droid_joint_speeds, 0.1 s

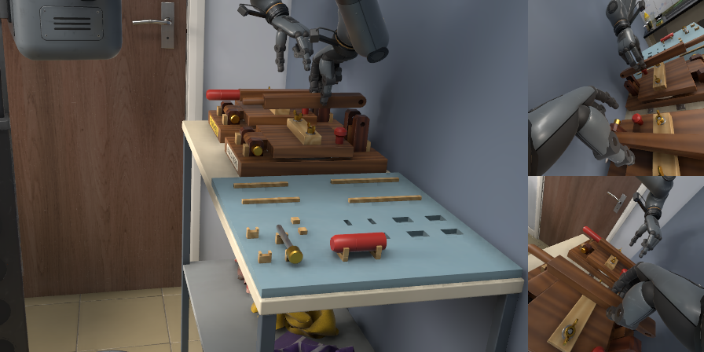R joints 93 49 -116 79 -15 34 100, 591 -14 956, -1 7 -100, 18 98 7, 20, tips 16 29 123, 25 66 125, 6 66 124, -14 42 56. L joints 55 65 -52 81 120 -55 -55, 652 235 978, 8 -19 -98, -38 90 -21, 56, tips 17 3 124, 28 -95 125, 6 -44 75, -13 -41 66. Torso joints 687. Base. Camera -92 -1167 1246, 41 85 -34, 91 -41 6

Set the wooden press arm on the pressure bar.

[0.02, -0.02, -0.01, -0.01, 0.00, -0.01, 0.02, 0.95, 0.000, 0.000, 0.000, 0.000, 0.000, 0.000, 0.000, 0.000, 0.000, 0.000, 0.000, 0.000, -0.01, 0.00, 0.01, -0.02, 0.02, -0.02, -0.03, 0.42, 0.000, 0.000, 0.000, 0.000, 0.000, 0.000, 0.000, 0.000, 0.000, 0.000, 0.000, 0.000, 0.000, 0.000, 0.000, 0.00]
